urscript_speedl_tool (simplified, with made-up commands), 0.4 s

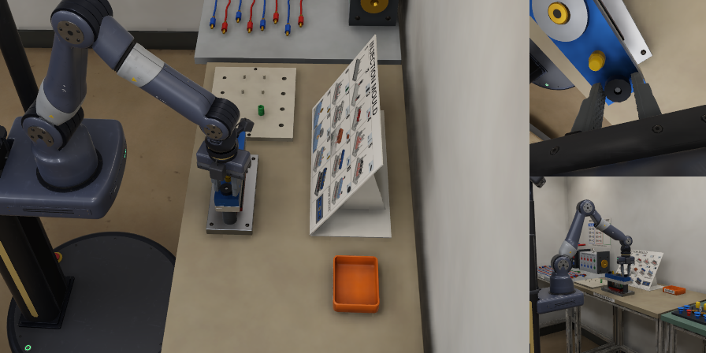R -137 1384 1127, -1 100 0, 94 1 -35, 34. Base. Camera 1523, -3 77 64, 100 4 0

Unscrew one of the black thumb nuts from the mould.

speedl(in_tool([0.000, 0.001, 0.000, 0.00, 0.00, 2.07]), a=5)
rq_move(176)
set_base([0.000, 0.000, 0.000])
